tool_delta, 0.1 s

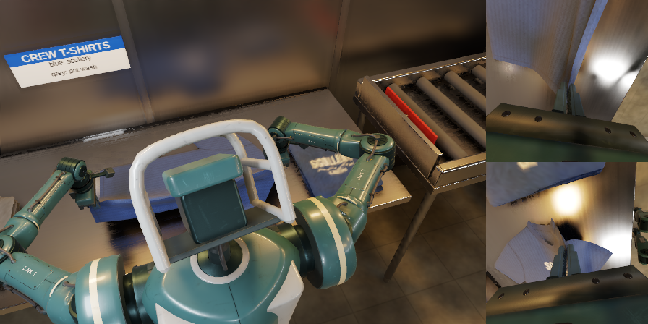R 80 961 889, -3 99 16, 25 16 -96, 4. L -515 960 741, -4 99 15, 23 16 -96, 4. Base. Camera 1925, -3 72 69, 100 4 0

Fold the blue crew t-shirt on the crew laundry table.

R499498474504500500502 L500499474504500499496 B500500500
